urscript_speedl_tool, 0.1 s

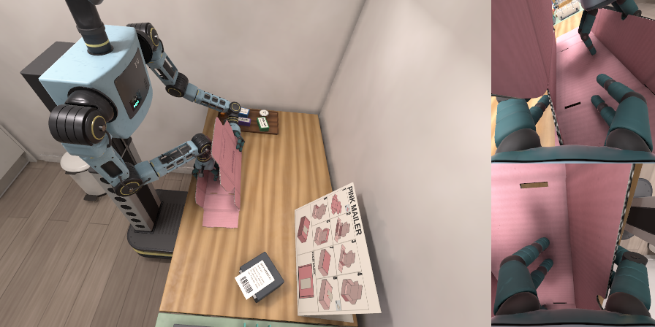R -125 932 641, 3 100 1, -100 3 6, 65, tips 19 -41 131, 19 40 131, -19 40 131, -19 -40 131. L -16 902 785, -1 36 -93, -91 38 16, 68, tips 19 41 131, 19 -43 131, -19 -43 131, -19 37 131. Base. Camera 950, 5 79 61, 100 -6 0

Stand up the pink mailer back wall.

speedl(in_tool([-0.005, -0.008, 0.003, 0.00, 0.00, 0.00]), a=5) # right
rq_move(114) # right
set_thumb([-0.001, 0.029, -0.005]) # right
set_index([0.000, -0.043, 0.000]) # right
set_middle([0.000, -0.047, 0.001]) # right
set_ring([0.000, 0.099, 0.001]) # right
speedl(in_tool([0.034, -0.097, 0.006, 0.12, 0.00, -1.60]), a=5) # left
rq_move(134) # left
set_thumb([0.000, 0.000, 0.000]) # left
set_index([0.000, 0.000, 0.000]) # left
set_middle([0.000, 0.000, 0.000]) # left
set_ring([0.000, 0.000, 0.000]) # left
set_base([0.000, 0.000, 0.00])
